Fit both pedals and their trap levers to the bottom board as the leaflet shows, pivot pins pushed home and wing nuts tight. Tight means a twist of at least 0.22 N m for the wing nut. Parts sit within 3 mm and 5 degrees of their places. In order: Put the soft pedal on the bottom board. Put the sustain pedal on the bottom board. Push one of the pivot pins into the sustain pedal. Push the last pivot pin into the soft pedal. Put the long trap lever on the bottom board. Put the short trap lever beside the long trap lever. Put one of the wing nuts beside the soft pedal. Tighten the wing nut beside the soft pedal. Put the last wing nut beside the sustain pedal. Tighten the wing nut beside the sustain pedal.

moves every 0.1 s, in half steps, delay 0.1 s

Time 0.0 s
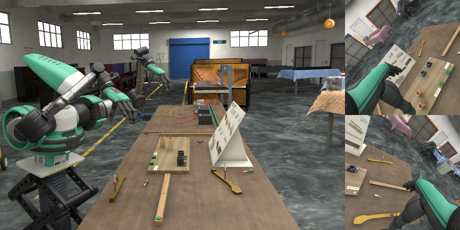C510 R449557561499600501589501454096t515488623i521606624m504606625r487607622l472604602e377553519 L480537663499600500412499548096t515512623i521394624m504394625r487393622l472396602e443557721

hold
B500499503
B501498510
B502495520
R500500500 B503492530
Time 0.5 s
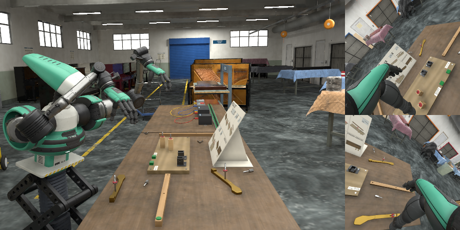C510 R450557563499600501589501455096t515488623i521606624m504606625r487607622l472604602e378553519 L479537665499600500411499546096t515512623i521394624m504394625r487393622l472396602e442557722

B503490540
B504488549
L498498501 B505486557
B506484565
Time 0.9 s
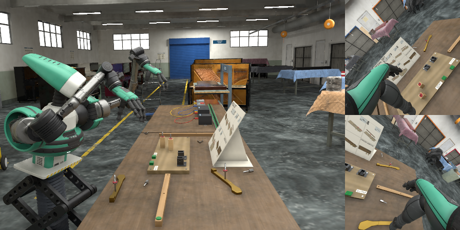C510 R456557570499600501594501465096t515488623i521606624m504606625r487607622l472604602e390553519 L475537675499600500407499537096t515512623i521394624m504394625r487393622l472396602e431557728

B506483571
B507481576
B508480580
B508480583
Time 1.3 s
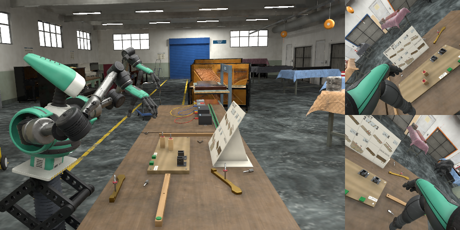C510 R467557588499600500599501487096t515488623i521606624m504606625r487607622l472604602e411553523 L462537695499600500401499515096t515512623i521394624m504394625r487393622l472396602e410557736

B508480584
B508479584
B508480583
B507481579
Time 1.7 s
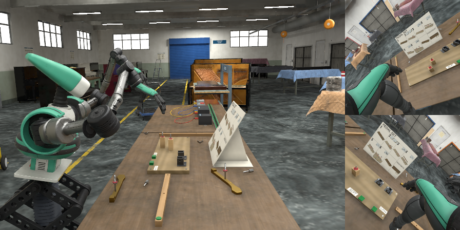C510 R474557607499600500600501508096t515488623i521606624m504606625r487607622l472604602e436553533 L446537710499600499400499494096t515512623i521394624m504394625r487393622l472396602e383557739

B507482575
B506482570
B506484563
B505486555
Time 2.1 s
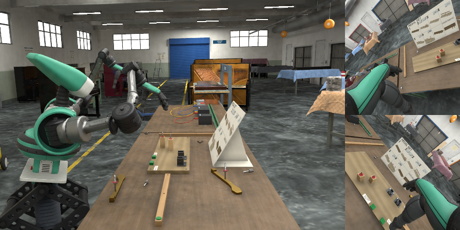C510 R476558630499600500595501532096t515488623i521606624m504606625r487607622l472604602e455553547 L424537723499600499405499470096t515512623i521394624m504394625r487393622l472396602e359557736

B504489547
B503491539
B502493529
B501495518
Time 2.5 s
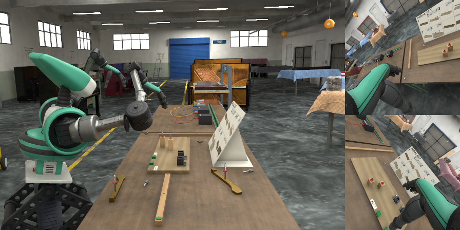C510 R475557642499600500590501544096t515488623i521606624m504606625r487607622l472604602e466553558 L411537727499600499409499458096t515512623i521394624m504394625r487393622l472396602e344557732

hold
hold
hold
hold
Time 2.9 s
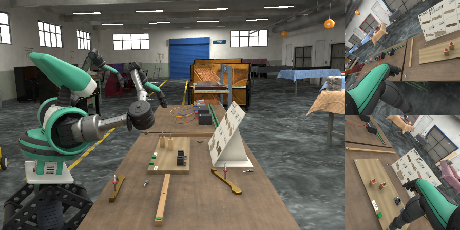C510 R474557643499600500589501546096t515488623i521606624m504606625r487607622l472604602e468553560 L409537727499600499410499456096t515512623i521394624m504394625r487393622l472396602e340557730

Rm500499500
Ri498500500m500485500r500492501l500499501
Ri496500500m500453485r500462496l502480507
Ri495500500m501445465r502437471l505448498
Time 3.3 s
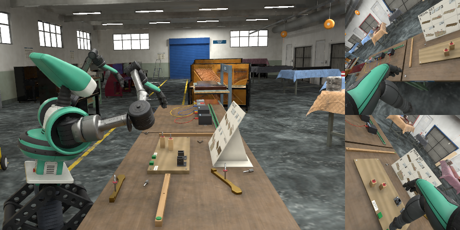C510 R474557643499600500589501546096t515488623i520606624m504597625r487602622l472603603e468553560 L409537728499600499410499456096t515512623i521394624m504394625r487393622l472396602e340557730

Rm502457453r502446450l507437471
Ri498500500m502482464r502472451l505458452
Rr501495472
Rm501499494l500500482
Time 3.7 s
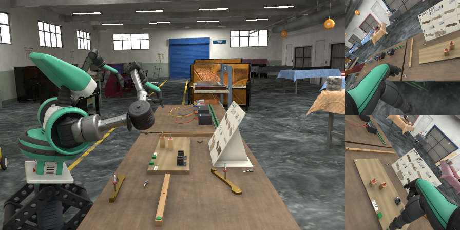C510 R474557643499600500589501546071t515488623i516604624m506544578r489540572l479538570e468553560 L409537728499600499410499456096t515512623i521394624m504394625r487393622l472396602e340557730

Rr500501497
Rl501500498
R497502502502500503500r500500499
R492506506506500508500
R485510510509502513500e501504494
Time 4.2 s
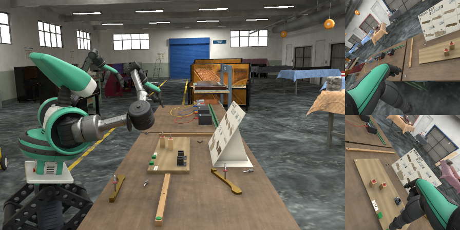C510 R474557643499600500589501546072t515488623i516605624m506544574r490541567l479539560e468553560 L409537728499600499410499456096t515512623i521394624m504394625r487393622l472396602e340557731

R479512515513502518500e500500490
R469514519516502526500e500502490
R462518522520504532500e502512489
R453518523523508540500e501510484
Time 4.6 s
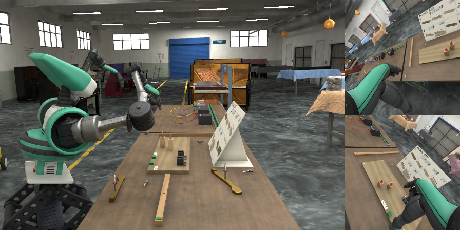C510 R469560647485599509589509545072t515488623i516605624m507544574r490540566l479539560e468554559 L409537728499600499410499456096t515512623i521394624m504394625r487393622l472396602e340557731

R444516524524510549500e501512484
R437510525524514559500e501514484
R432504525522518567500e501516477
R427496521521522576500e500514476
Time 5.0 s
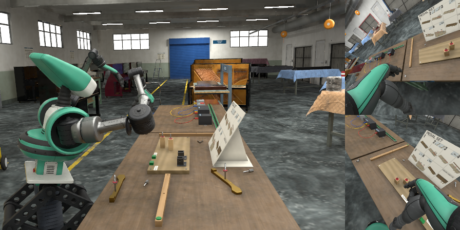C510 R459563652460588524586528543072t515488623i516605624m507544574r490540566l479539560e468557556 L409537728499600499410499456096t515512623i521394624m504394625r487393622l472396602e340557730

R426484520518526585500e500518476
R427472517513530596500e501524473
R434460514507534605500e499520474
R445448512501536614500e498522470
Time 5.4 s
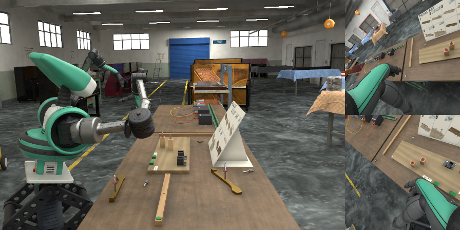C510 R440559658423543547561571535072t515488623i516606624m507544574r490540566l479539560e468560551 L409537728499600499410499456096t515512623i521394624m504394625r487393622l472396602e340557730

R460436509494538621500e496520466
R479432505485538630500e494522467
R501430504477536638500e494522470
R525430507471534644500e494522470
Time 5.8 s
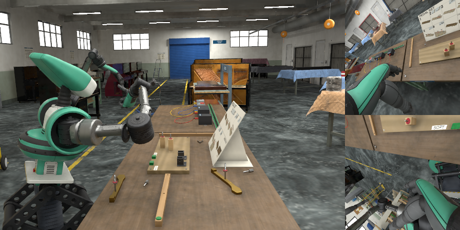C510 R432547661426486566504597524072t515488623i516606624m507544574r490540566l479539560e468564544 L409537728499600499410499456096t515512623i521394624m504394625r487393622l472396602e340557730

R554426511471534647500e493518473
R584426515477536645500e492510471
R609430517486538637500e494504477
R627442511490542626500e495502482
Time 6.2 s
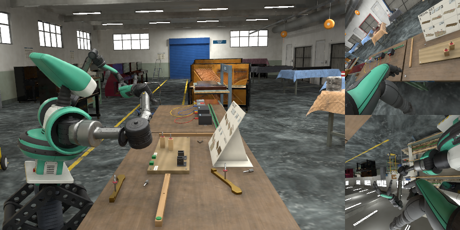C510 R443528664492452587415549519072t515488623i516606624m507544574r490540566l479539560e466566538 L409537728499600499410499456096t515512623i521394624m504394625r487393622l472396602e340557730

R637460504494542617500e495498486
R639482496496542613500
R637506487495544611500
R628528477495544608500
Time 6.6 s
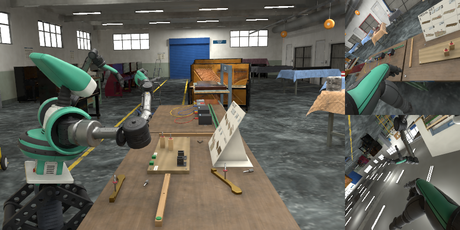C510 R469520666545473585411480541072t515488623i516606624m507544574r490540566l479539560e465565535 L409537728499600499410499456096t515512623i521394624m504394625r487393622l472396602e340557731

R615546466496542606500
R599564460496542603500
R583576454494542599500
R564584448492542593500
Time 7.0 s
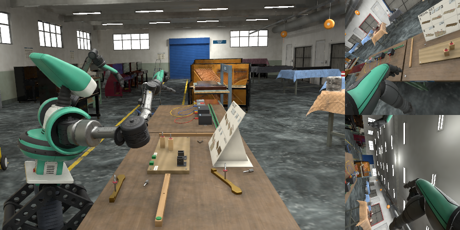C510 R498531659570530564472428564072t515488623i516606624m507544574r490540566l479539560e464564533 L409537728499600499410499456096t515512623i521394624m504394625r487393622l472396602e340557731

R544586445490542587500e495488489
R526586443491540582500
R512580440489540576500
R500576441488538570500
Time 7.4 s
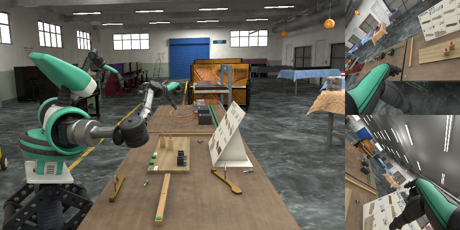C510 R507551647551574543537435566072t515488623i516606624m507544574r490540566l479539560e463563531 L409537728499600499410499456096t515512623i521394624m504394625r487393622l472396602e340557731

R489566442485534562500
R483558444482530551500e497488495
R481546445481528543500
R481538448482524534500
